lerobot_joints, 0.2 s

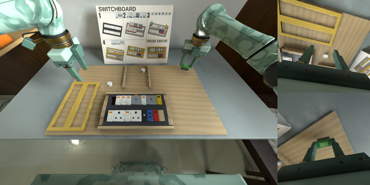R joints 101 35 -75 68 123 -122 -88, 651 -272 862, 0 0 -100, -31 -95 0, 44. L joints 123 51 -95 109 140 -115 6, 512 241 928, 0 0 -100, 100 1 0, 60. Torso joints 177. Base. Head 0 54. Camera 216 0 1197, 58 0 -81, 0 -100 0
{"right_j1.pos": 100.6, "right_j2.pos": 35.2, "right_j3.pos": -75.2, "right_j4.pos": 68.3, "right_j5.pos": 123.2, "right_j6.pos": -122.2, "right_j7.pos": -88.0, "right_grip.pos": 40, "left_j1.pos": 122.5, "left_j2.pos": 51.5, "left_j3.pos": -94.9, "left_j4.pos": 108.7, "left_j5.pos": 139.7, "left_j6.pos": -114.8, "left_j7.pos": 5.8, "left_grip.pos": 54, "t1.pos": 176.8, "forward.pos": 0.0, "left.pos": 0.0, "turn_left.pos": 0.0, "pan.pos": 0.0, "tilt.pos": 54.4}

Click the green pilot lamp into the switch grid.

{"right_j1.pos": 103.6, "right_j2.pos": 35.0, "right_j3.pos": -79.4, "right_j4.pos": 78.4, "right_j5.pos": 127.5, "right_j6.pos": -121.6, "right_j7.pos": -68.9, "right_grip.pos": 32, "left_j1.pos": 122.5, "left_j2.pos": 51.5, "left_j3.pos": -94.9, "left_j4.pos": 108.8, "left_j5.pos": 139.6, "left_j6.pos": -114.8, "left_j7.pos": 5.8, "left_grip.pos": 54, "t1.pos": 176.8, "forward.pos": 0.1, "left.pos": 0.0, "turn_left.pos": 0.0, "pan.pos": 0.0, "tilt.pos": 54.5}
